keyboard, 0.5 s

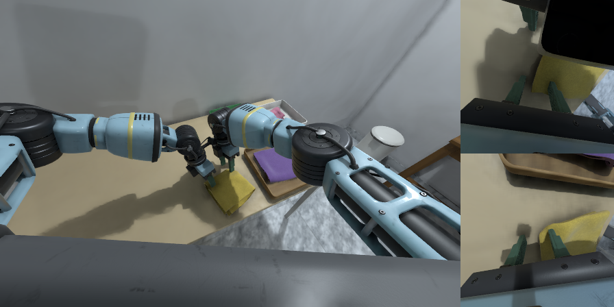R -12 532 358, 8 97 -21, 65 -21 -73, 45. L -84 533 292, 21 97 -10, 65 -21 -73, 46. Base. Head 3 52. Camera 562, 0 78 62, 100 0 0

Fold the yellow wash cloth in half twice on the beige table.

R> a5 r2 w5 i4 j4 z10 L> a6 r3 w7 i4 j4 z9
